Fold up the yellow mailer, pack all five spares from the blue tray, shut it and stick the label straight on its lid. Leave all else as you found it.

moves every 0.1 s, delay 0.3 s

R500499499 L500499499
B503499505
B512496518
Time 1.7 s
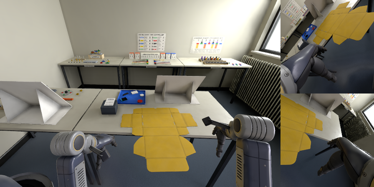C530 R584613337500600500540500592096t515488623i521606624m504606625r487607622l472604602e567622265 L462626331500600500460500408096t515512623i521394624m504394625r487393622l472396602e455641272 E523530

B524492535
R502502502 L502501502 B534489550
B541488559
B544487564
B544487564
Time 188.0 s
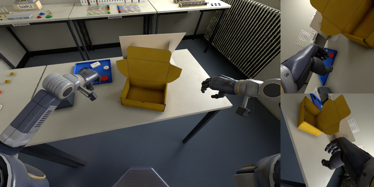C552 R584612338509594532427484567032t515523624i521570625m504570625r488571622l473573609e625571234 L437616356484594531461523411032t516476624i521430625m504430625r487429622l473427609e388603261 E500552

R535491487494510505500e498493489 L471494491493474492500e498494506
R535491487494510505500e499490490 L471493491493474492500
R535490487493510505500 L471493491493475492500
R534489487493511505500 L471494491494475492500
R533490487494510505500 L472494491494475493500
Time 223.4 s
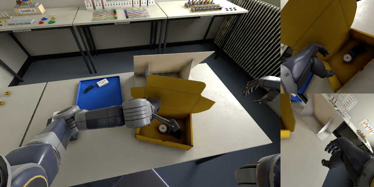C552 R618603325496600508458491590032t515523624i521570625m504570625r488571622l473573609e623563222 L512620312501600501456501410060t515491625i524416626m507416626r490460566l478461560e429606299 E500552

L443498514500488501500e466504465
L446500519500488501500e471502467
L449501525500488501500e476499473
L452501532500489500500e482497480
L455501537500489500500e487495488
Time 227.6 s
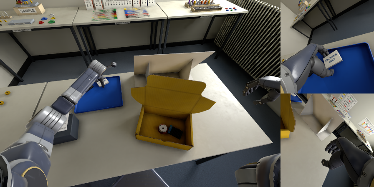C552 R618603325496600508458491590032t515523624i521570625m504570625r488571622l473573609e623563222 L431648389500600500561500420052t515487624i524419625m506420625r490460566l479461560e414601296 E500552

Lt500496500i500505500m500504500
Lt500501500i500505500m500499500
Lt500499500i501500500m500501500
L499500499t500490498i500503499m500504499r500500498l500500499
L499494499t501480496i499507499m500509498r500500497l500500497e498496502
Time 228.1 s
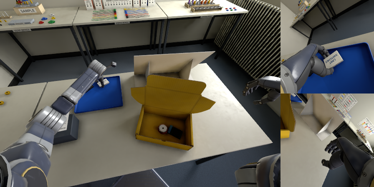C552 R618603325496600508458491590032t515523624i521570625m504570625r488571622l473573609e623563222 L431648389500600499560499420043t515483625i524425625m506426625r490460566l479461560e414601296 E500552

L499485499t502475494i498510498m500510497e496493503
L499472499t502478495i499511498m499511497r500500497e495490504
L500464499t502477495i499513498m499513497r500500497l501499498e495487506
L499460499t502478495l501499498e496485508
L499461499i499512498r500500497l501499498e496484508
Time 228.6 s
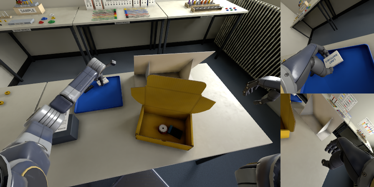C552 R618602325496600508458491590032t515523624i521570625m504570625r488571622l473573609e623563222 L431644389500600499560499420040t515481624i523426625m507426625r490460563l479461557e413600296 E500552

L499476499t502477495r500500497l500500498
L499492499
Lr500499497l500500498
hold
hold
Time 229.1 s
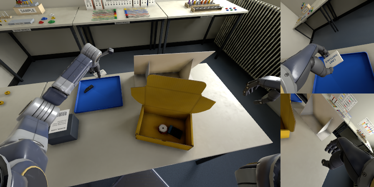C552 R618602325496600508458491590032t515523624i521570625m504570625r488571622l473573609e623563222 L431627389500600500560500420040t515481624i524426625m506427625r490460560l479460554e410593299 E500552

Lm500511496r499499499l500499499
L499499498
L498499498
Lr500498499l500499499
hold
hold
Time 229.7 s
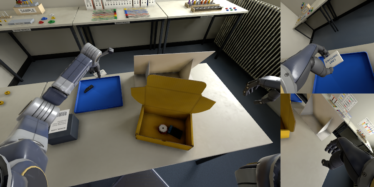C552 R618602325496600508458491590032t515523624i521570625m504570625r488571622l473573609e623562222 L431627389500600499560499420040t515481624i524427625m506427625r490459557l478459552e410593299 E500552

L494494477500513500500
L490487454500526500500
L492485445501529499500e465518452
L500488446500528499500e473514456
L513492449499525500500e484513465
L526494453499521500500e493513473
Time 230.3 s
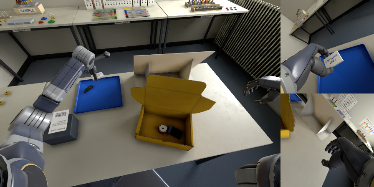C552 R618602324496600508458491590032t515523624i521570625m504570625r488571622l473573609e623562221 L429624379500600499544500410040t515481624i524427625m506427625r490457556l478458551e402597290 E500552

L536496454499518500500e498512481
L541498454499516500500e501511486
L543498453499516500500e503511490
L543498453499516499500e505509494
L543498454499516499500e506507498
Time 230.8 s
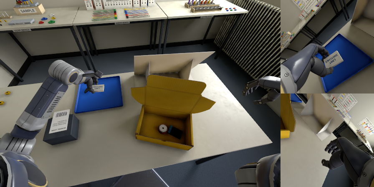C552 R618603325496600508458491590032t515523624i521570625m504570625r488571622l473573609e624563222 L439620352500600500502500400040t515481624i524427625m506427625r490457556l478458551e395605272 E500552

L544498456500516500500e508505504
L547499460500518500500e510503512
L550500466499519500500e514501521
L554501473499521500500e519498529
L557502479499522499500e523496534
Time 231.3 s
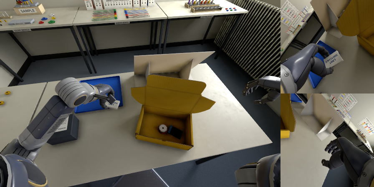C552 R618602325496600508458491590032t515523624i521570625m504570625r488571622l473573609e624563222 L463619328500600500473500404040t515481624i524427625m506427625r490457556l478458551e398610270 E500552

L558503482500523499500e527494536
L557504484500523499500e530494533
L548511487500519500500e526498521
L536520490500515499500e518504507
L520532494500509499500e505512491
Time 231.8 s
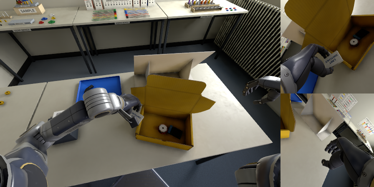C552 R618602325496600508458491590032t515523624i521570625m504570625r488571622l473573609e623563222 L493620314499600500437499422040t515481624i524427625m506427625r490457556l478458551e409608286 E500552

L507540497e496517479
L500541499e492517475
L499537500e493513478
L499528500e495509484
L499519499
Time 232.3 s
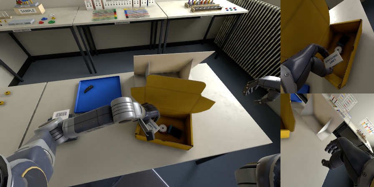C552 R618603325496600508458491590032t515523624i521570625m504570625r488571622l473573609e623562222 L510632309499600499421499439040t515481624i524427625m506427625r490457556l478458551e416611288 E500552

L499510499
hold
hold
hold
Lt501488498i499506499m500506498
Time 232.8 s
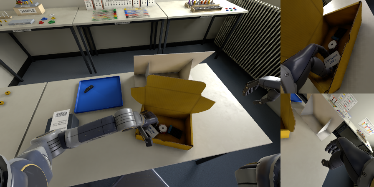C552 R618603325496600508458491590032t515523624i521570625m504570625r488571622l473573609e623563222 L510648310499600499421499439040t515481624i524427625m506427625r490457556l478458551e414616280 E500552

Lt501500500i500501500m500501500
Lt500501500i500498500m500499500
Lt500502500i500497500m500497500
Lt500503500i500496500m500496500
Lt500507500i500492500m500491500r500501502l500501501
Lt500507500i500492500m500491500r500503503l501503503
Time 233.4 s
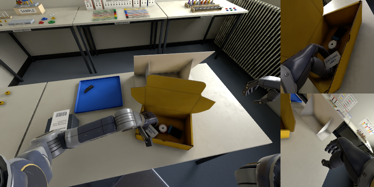C552 R618603325496600508458491590032t515523624i521570625m504570625r488571622l473573609e623563222 L510648310499600500421499439042t515483624i524426626m506427625r490457556l478458551e414616280 E500552

Lr500502506l500501504
Lr500501504l500501503
Ll500499504
L499493499r500499504l501501504
L499482499l501501504
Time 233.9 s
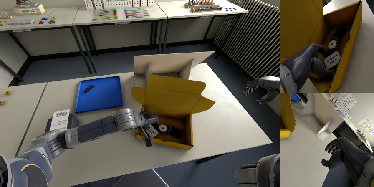C552 R618603325496600508458491590032t515523624i521570625m504570625r488571622l473573609e623563222 L510648310500600500421499439058t515490624i524417626m506417625r490459558l478460553e414616280 E500552

L499468499r500500502
L499454499r500500502e507484526
L494451501500498500500r500501501e506481527
L485457503500494500500e501484519
L471469506500488500500
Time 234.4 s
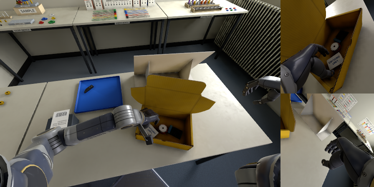C552 R618603325496600508458491590032t515523624i521570625m504570625r488571622l473573609e623563222 L510640310500600500421500439061t515492624i524416626m506415625r490459565l479461559e416614283 E500552

L455482510500480500500
L444492512500475500500
L439496514500473500500e473506468
L440499517500472500500e476504468
L443501520500473501500e482504471
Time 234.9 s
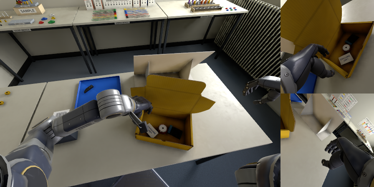C552 R618603325496600508458491590032t515523624i521570625m504570625r488571622l473573609e623563222 L498620313500600500434500425061t515492624i524416626m506415625r490460566l479461559e412609288 E500552

L446504524499474501500e487503476
L449506530500474501500e491502483
L452508533500475501500e494501489
L453508534500475500500e496499495
L453508535500475500500e497498500
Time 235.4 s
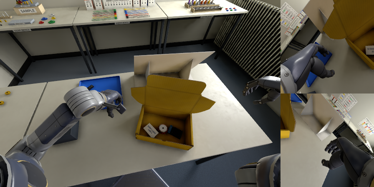C552 R618603325496600508458491590032t515523624i521570625m504570625r488571622l473573609e623563222 L467620324501600499479500402061t515492624i524416626m506415625r490460566l479461559e401612271 E500552

L454508535501476501500e499497505
L455508535501476501500e500495508
L455508535501476501500e500493512
L455508535501475501500e500491516
L455509535501475500500e502490519
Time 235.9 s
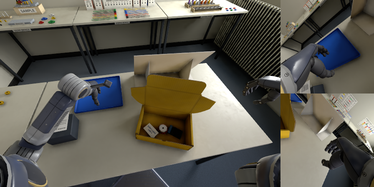C552 R618602325496600508458491590032t515523624i521570625m504570625r488571622l473573609e623563222 L441624343501600499526499404061t515492624i524416626m506415625r490460566l479461559e399611269 E500552

L455508535501476500500e503488521
L455508535500476500500e504486524
L466506527501481501500e505488521
L484503512501491501500
hold
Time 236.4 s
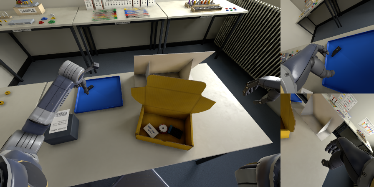C552 R618602325496600508458491590032t515523624i521570625m504570625r488571622l473573609e623563222 L416629362501600499567499426061t515492624i524416626m506415625r490460566l479461559e399606278 E500552

hold
hold
L500500500
L501502502t500495500i500504500m500504500
L509513512t500493500i500507500m500508500
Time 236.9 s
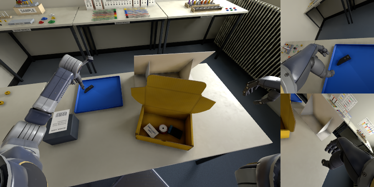C552 R618602325496600508458491590032t515523624i521570625m504570625r488571622l473573609e623563222 L407631370500600500579499439061t515492624i524416626m506415625r490460566l479461559e400603283 E500552

L517525521501501500500t500490500i499504500m500505500
L516528520t500498500i500502500
L510526514500501501500t500496500i500505500m500505500
L505523506t500497500
L501520500t500499500i500502500m500502500
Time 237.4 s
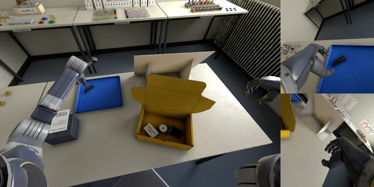C552 R618602325496600508458491590032t515523624i521570625m504570625r488571622l473573609e624563222 L411637375501600500579500438049t515485624i524421626m506421625r490460566l479461559e404603286 E500552

L499512499t501485497i499507498m500507498r500500499l500500499
Lt500499500i500501500m500501500r500500501l500500501e498498500
L499501499t500494499i500504499m500504499r500500499l500500499
Lt500494499i500503500m500503500r500500497l501500497
Li500506499m500505499r500500497l501500497
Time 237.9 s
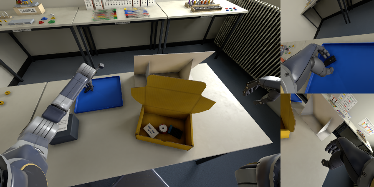C552 R618602325496600508458491590032t515523624i521570625m504570625r488571622l473573609e623563222 L414648379500600500578500438042t515482624i524425626m506425625r490460566l479461559e408606288 E500552

Lt501486497i499508499m500507498r500500497l501499497
Lt501484496i499510498m499509497r500500497l501500498
Lt501486496i499509498m499508498l500500498
Lt501487496i499510498m500508498r500500497l500500498
Lt501486496m500508498r500500497l500500498
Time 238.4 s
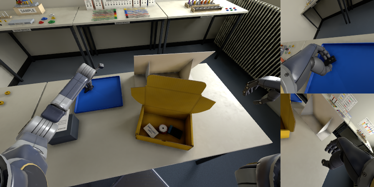C552 R618602325496600508458491590032t515523624i521570625m504570625r488571622l473573609e623563222 L414648379500600500578500438021t516469622i523433624m506433624r490460563l479461556e408605288 E500552

Lt501485495i499510498m500508498l500499498
L499499499t501484495m500509498r500499498l500499498
L499493499t501483494i499510497
L499484499
L500471499t501482494i499511497m499510496r499499499l500499499
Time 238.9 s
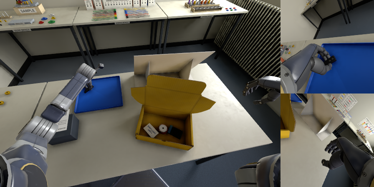C552 R618602325496600508458491590032t515523624i521570625m504570625r488571622l473573609e623563222 L414648379500600500578500438017t516468623i523435624m506436624r490460559l479461553e407605288 E500552

L500462499
L499457499
L499460499i499510497r500498499e494482510
L500475499
L499492499
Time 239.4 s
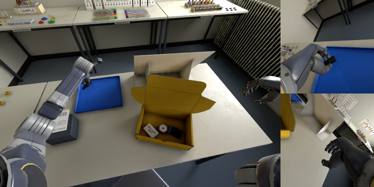C552 R618602325496600508458491590032t515523624i521570625m504570625r488571622l473573609e623563222 L414639379500600500578500438017t516468623i523436625m507436625r490459557l478459551e406602289 E500552

hold
hold
L498495491500513500500
L496491482500526500500
L497490477501530499500
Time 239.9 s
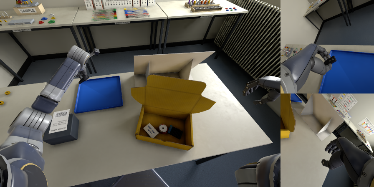C552 R618602325496600508458491590032t515523624i521570625m504570625r488571622l473573609e623563222 L414626379500600500578500438017t516468623i524437625m506436625r490457556l478459551e404597292 E500552

L502491476500529499500e481507470
L513493473500525500500e487506475
L525495469500522500500e493510478
L537496464500519500500e499513481
L544497460499516500500e503513485
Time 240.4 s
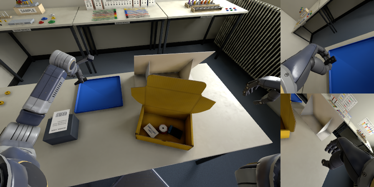C552 R618602325496600508458491590032t515523624i521570625m504570625r488571622l473573609e624563222 L414622370500600500546500411017t516468623i524437625m506436625r490457556l478459551e396601280 E500552

L547498459499514499500e505512489
L547499459499514499500e506511492
L547499459499514500500e507509495
L548499459499515500500e508508499
L548499459499515499500e509507503
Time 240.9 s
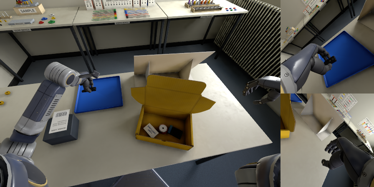C552 R618602325496600508458491590032t515523624i521570625m504570625r488571622l473573609e623563222 L434620351500600501512501401017t516468623i524437625m506436625r490457556l478459551e396608270 E500552

L548499460499515499500e510505508
L550499463500516500500e512503515
L552500467500518500500e515501521
L554501471499520500500e519499527
L556502475499522500500e522496531
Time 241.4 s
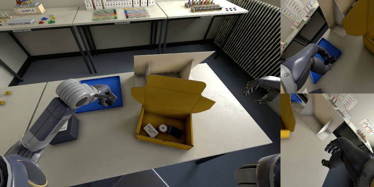C552 R618602325496600508458491590032t515523624i521570625m504570625r488571622l473573609e623563222 L461620328500600500484500401017t516468623i524437625m506436625r490457556l478459551e400612269 E500552

L558502479500524499500t502481493e525495532
L558503480500525499500e528494531
L554506482500523499500e528495526
L546512485500520499500
L530524489500513499500
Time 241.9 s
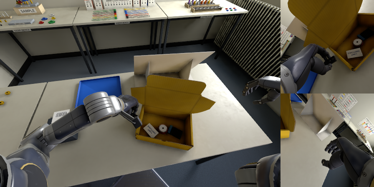C552 R618603325496600508458491590032t515523624i521570625m504570625r488571622l473573609e623563222 L492620314500600500446500416017t516468623i524437625m506436625r490457556l478459551e411611285 E500552

L515535494500507499500
L505538498e492514479
L500536499e490512479
L498529500
L499520500
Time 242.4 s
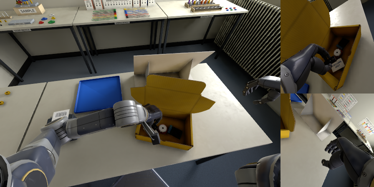C552 R618602325496600508458491590032t515523624i521570625m504570625r488571622l473573609e623562222 L513631306499600500423500436017t516468623i524436625m506436625r490457556l478459551e421612289 E500552

L499510500
L499503499
hold
hold
Lt501490497i499505498m500505498
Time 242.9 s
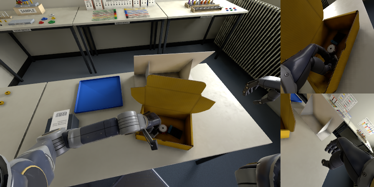C552 R618603325496600508458491590032t515523624i521570625m504570625r488571622l473573609e623563222 L513645307500600500423500437017t516468623i524436625m506436625r490457556l478459551e418617282 E500552

Lt499500500i500501500m500501500
Lt500502500i500499500m500498500
Lt500502500i500497500m500497500
Lt500503500i500496500m500496500
Lt500508500i500492500m500492500r500501502l500501501
Lt500508500i500493500r500503503l501503503
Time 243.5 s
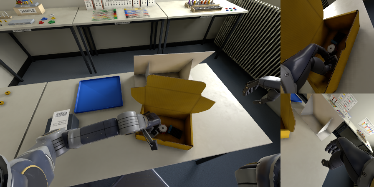C552 R618603325496600508458491590032t515523624i521570625m504570625r488571622l473573609e623563222 L513645307500600500423500437020t516470623i524436625m506436625r490457556l478459551e418617282 E500552

Lt500507501m500495500r500501505l501502505
Lr500501503
Li500499500m500499500r500499505
L499495499r500501505l500500504
L499487499
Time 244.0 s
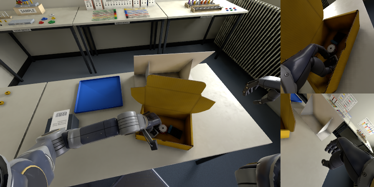C552 R618603325496600508458491590032t515523624i521570625m504570625r488571622l473573609e623563222 L513645307500600500423500437037t515479623i524427625m506427625r490459559l479461554e418617282 E500552

L499474499r500501503l500500502
L500460499l500500501e510486524
L496454500e508482527
L489456500e503482522
L476465502500499500500
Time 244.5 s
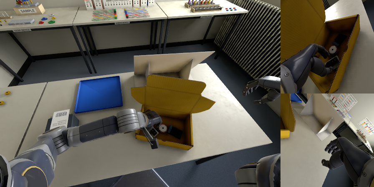C552 R618603325496600508458491590032t515523624i521570625m504570625r488571622l473573609e623563222 L513639307500600500423500437039t515480624i524426625m506426625r490460565l479461559e419615284 E500552

L460477505500498500500
L449486508500497500500
L444490509499496500500
L443491509499497500500e463500463
L443491509500497501500e467499461
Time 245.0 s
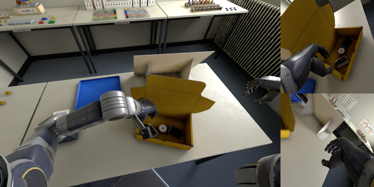C552 R618603325496600508458491590032t515523624i521570625m504570625r488571622l473573609e623563222 L506619308500600501423501436039t515480624i524426625m506426625r490460566l478461559e415608290 E500552

L443491509500497501500e473499461
L443492509500497500500e478499462
L443492509500496500500e482498465
L443491508500496501500
L442491509499497501500
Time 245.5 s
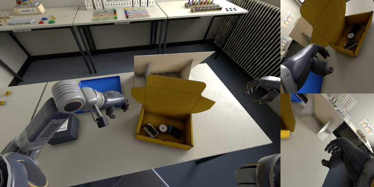C552 R618603325496600508458491590032t515523624i521570625m504570625r488571622l473573609e623563222 L472613314501600500428501431039t515480624i524426625m506426625r490460566l478461559e397609269 E500552

L442491509499497500500
L443491509500497500500
L444492509500497501500e489489486
L457493506500497501500
L479496502
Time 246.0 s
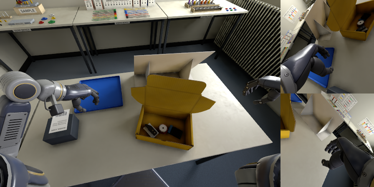C552 R618602325496600508458491590032t515523624i521570625m504570625r488571622l473573609e624563223 L441608319501600500433501426039t515480624i524426625m506426625r490460566l478461559e390608253 E500552

hold
hold
hold
hold
B499500500
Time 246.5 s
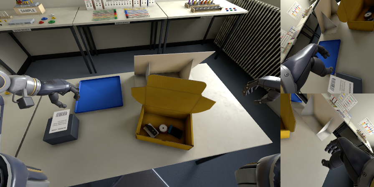C552 R618602325496600508458491590032t515523624i521570625m504570625r488571622l473573609e624563223 L423606322500600500435500424039t515480624i524426625m506426625r490460566l478461559e387604249 E500552

B492499496
B480498488
B466497479
B454497473
B446496468
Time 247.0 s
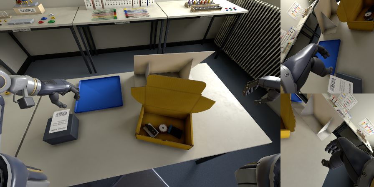C552 R618602325496600508458491590032t515523624i521570625m504570625r488571622l473573609e624563221 L423606322500600500435500424039t515480624i524426625m506426625r490460566l478461559e387604248 E500552

B442496466
L499501501 B441496465
B445497467
B452497471
B462497478
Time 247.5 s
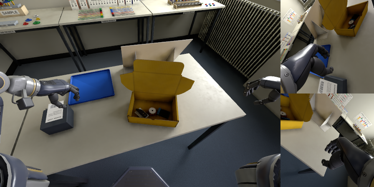C552 R618602324496600508458491590032t515523624i521570625m504570625r488571622l473573609e623563222 L423605322500600500435500424039t515480624i524426625m506426625r490460566l478461559e386604249 E500552

B475498485
B490499493
hold
hold
hold
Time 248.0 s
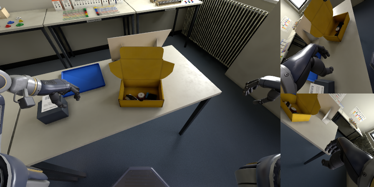C552 R618602326496600509458490590032t515523624i521570625m504570625r488571622l473573609e623563225 L423605323500600501435500424039t515480624i524426625m506426625r490460566l478461559e386604251 E500552

hold
hold
hold
hold
hold
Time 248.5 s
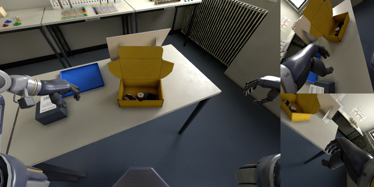C552 R618603325496600508458491590032t515523624i521570625m504570625r488571622l473573609e624563221 L423606322500600500435500424039t515480624i524426625m506426625r490460566l478461559e387604248 E500552

Lt500501500i500498501
Lt499507501i500491502m500495501r500500503l501500501
Lt499518502i499482502m499485502r499501521l502503511
Lt500526500i498474499m498477502r497478548l500493536
Lt500525497i497480498m498476500r496444551l494463547
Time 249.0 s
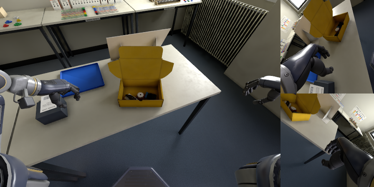C552 R618602325496600508458491590032t515523624i521570625m504570625r488571622l473573609e624563222 L423606322500600500435500424040t515480624i524426625m506426625r490460566l478461559e387604249 E500552

Li498487497m498482498r498440533l490435531
Li499494498m499490498r500458509l493442508
Li500498499r501479499l498468494
Lr500490499l501490495
Lr500494499l501497498
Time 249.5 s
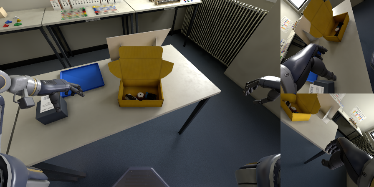C552 R618602325496600508458491590032t515523624i521570625m504570625r488571622l473573609e624563222 L423606322500600500435500424096t515510624i521396625m504398626r487415623l474429609e387604249 E500552

Ll500498499
Rt500497501i500504501m500501500
Rt500488502i501514502m500509501r500493497l500497500
Rt500476501i501525501m501521501r501474479l503482493
Rt500471498i502526499m502530500r502471461l506468475
